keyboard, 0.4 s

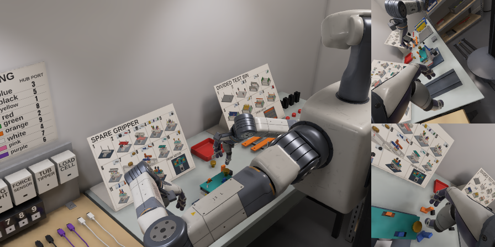R 148 909 1315, 1 100 0, -47 0 88, 40, tips 15 19 124, 24 74 125, 6 74 125, -10 40 66, -22 39 60. L -45 891 984, 0 100 0, -66 0 -75, 67, tips 15 -6 124, 24 -88 126, 7 -88 126, -10 -40 66, -22 -39 59. Base. Camera 1059, 0 50 87, 100 0 0

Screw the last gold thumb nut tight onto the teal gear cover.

R> a15 f55 w85 q32
